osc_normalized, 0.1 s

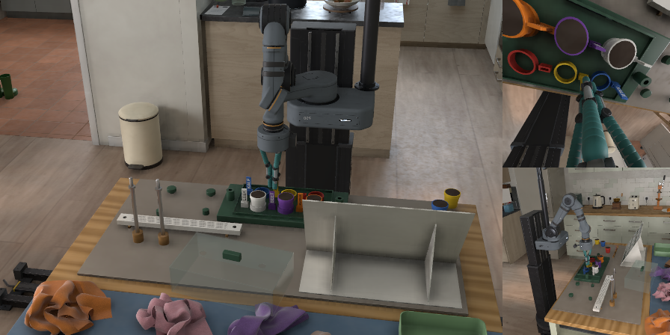R 413 -102 79, 0 0 -100, 87 -49 0, 6. Base. Camera 2207 186 1141, -86 -17 -48, -19 98 -2

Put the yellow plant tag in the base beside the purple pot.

[0.000, 0.000, 0.000, 0.000, 0.000, 0.000, 0.72, 0.000, 0.000, 0.000]
